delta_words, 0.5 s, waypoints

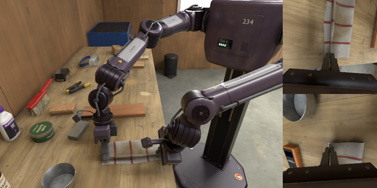R -132 510 423, 3 93 -35, -7 36 93, 2. L 57 510 430, -24 88 41, -6 -44 90, 2. Camera 539, -1 52 85, 100 1 0

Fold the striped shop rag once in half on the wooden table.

R left 1 down 2 near 1 tipaway 0 close 2 L down 2 near 1 tipaway 0 close 2
